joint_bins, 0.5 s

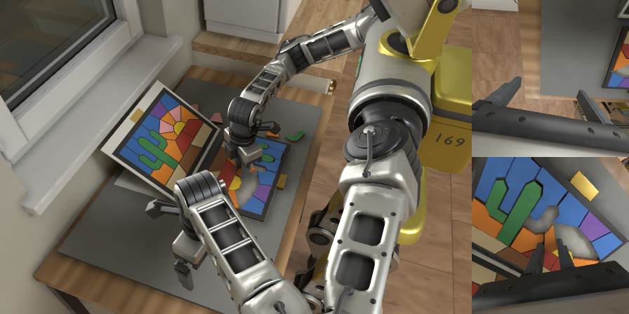R joints 50 13 -81 101 -128 96 32, 332 12 49, 0 0 -100, -77 63 0, 25. L joints 57 90 -68 132 -98 81 33, 296 341 170, 1 0 -100, -18 -98 0, 110. Torso joints 474. Base. Camera 132 637 839, 22 -63 -75, -94 -33 0

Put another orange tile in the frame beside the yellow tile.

127 128 127 127 127 127 128 50 128 128 128 128 128 128 128 255 128 128 128 128
